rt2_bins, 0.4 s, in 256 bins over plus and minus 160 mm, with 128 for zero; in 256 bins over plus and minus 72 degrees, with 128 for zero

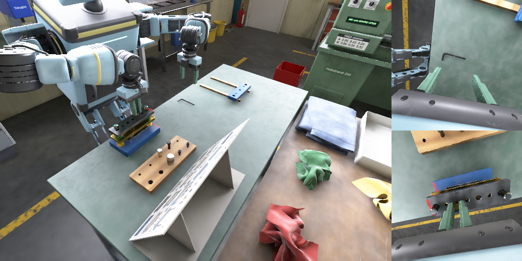R 373 -86 137, 0 0 -100, 5 -100 0, 12. L 373 251 151, 0 0 -100, 100 5 0, 70. Base. Camera 975 -494 660, -44 60 -67, 78 62 4

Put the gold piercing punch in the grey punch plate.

0 128 128 121 128 128 128 255 128 128 128 128 128 128 93 128 128 128
